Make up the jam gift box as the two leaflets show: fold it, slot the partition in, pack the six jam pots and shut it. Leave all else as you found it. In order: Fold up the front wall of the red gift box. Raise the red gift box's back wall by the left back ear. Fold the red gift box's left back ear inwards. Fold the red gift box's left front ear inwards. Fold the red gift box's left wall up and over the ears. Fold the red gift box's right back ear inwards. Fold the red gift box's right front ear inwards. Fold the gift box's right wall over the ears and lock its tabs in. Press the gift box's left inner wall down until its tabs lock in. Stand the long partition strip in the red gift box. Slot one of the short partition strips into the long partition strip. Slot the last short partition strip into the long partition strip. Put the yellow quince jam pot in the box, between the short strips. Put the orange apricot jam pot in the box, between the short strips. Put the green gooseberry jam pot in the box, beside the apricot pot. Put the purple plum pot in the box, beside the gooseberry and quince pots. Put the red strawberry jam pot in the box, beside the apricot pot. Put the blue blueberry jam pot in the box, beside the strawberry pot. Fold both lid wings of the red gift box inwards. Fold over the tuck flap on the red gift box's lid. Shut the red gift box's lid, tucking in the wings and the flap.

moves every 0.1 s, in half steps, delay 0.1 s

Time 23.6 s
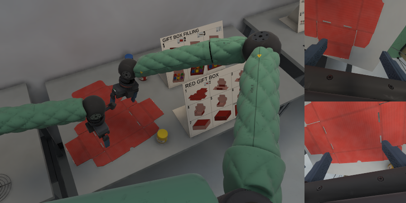C552 R473733420483598488580521556096e595628399 L452733377497600504557505418110e342654323

R503524496500500500486 L509524498
R503532496 L511532498
R505538495500500498482 L515540499
R506546493 L518548502
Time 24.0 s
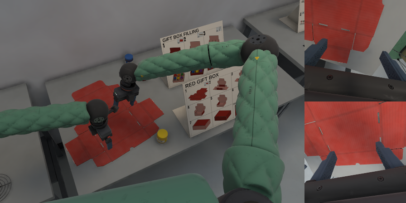C552 R474741419483598488580521556064e594632399 L454741378497600504557504418110e344658325

R506550493500500500482 L518552502
R508554491 L518556502500498500500e525536516
R508554491500498500482e480534506 L520556504
R508556491 L520556504e527538516
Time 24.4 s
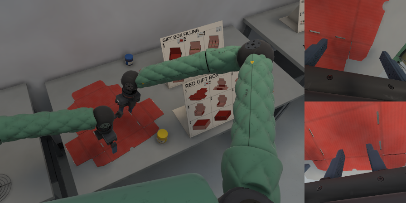C552 R475753418483598487580521557028e593638400 L459753379497600504558505419110e349666328

R508556493500498500486 L516556503
R505546495 L515544505
R506546491502500500494 L514544501
R503534495 L513532505
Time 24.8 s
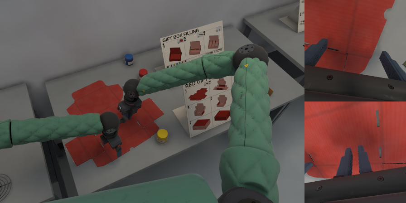C552 R477764417483598487579521557005e591643401 L462764380497600503558504419110e353672330

R503526496500500498495 L512528502
R501518496 L508520500
R501512496 L502512500
R501504496 L500504500
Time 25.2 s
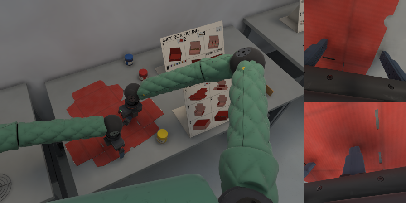C552 R477769417484598487579521557000e590646401 L464769381497600503558504419110e356676330

hold
hold
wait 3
R496498497
hold
